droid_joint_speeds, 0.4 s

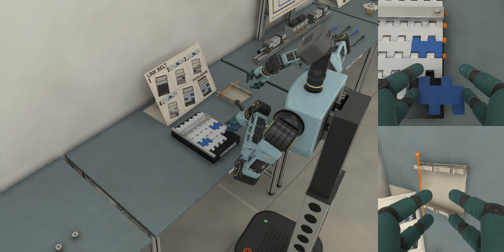R joints 45 94 -68 127 -136 49 64, 456 -391 124, 56 -10 -82, -81 15 -57, 20, tips 19 -18 131, 19 17 131, -19 18 131, -19 -18 131. L joints 19 6 -67 116 -14 -96 145, 392 -58 102, 63 -11 -77, -17 -99 0, 43, tips 19 30 131, 19 -29 131, -19 -36 132, -19 36 132. Torso joints 788. Base. Camera -188 1208 1327, 41 -62 -67, -83 -55 0

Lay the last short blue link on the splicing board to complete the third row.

[0.00, 0.00, 0.00, 0.00, 0.00, 0.00, 0.00, 0.82, 0.000, 0.000, 0.000, 0.000, 0.000, 0.000, 0.000, 0.000, 0.000, 0.000, 0.000, 0.000, -0.05, 0.05, -0.02, -0.05, -0.03, 0.11, 0.04, 0.61, 0.000, 0.000, 0.000, 0.000, 0.000, 0.000, 0.000, 0.000, 0.000, 0.000, 0.000, 0.000, 0.000, 0.000, 0.000, 0.000]
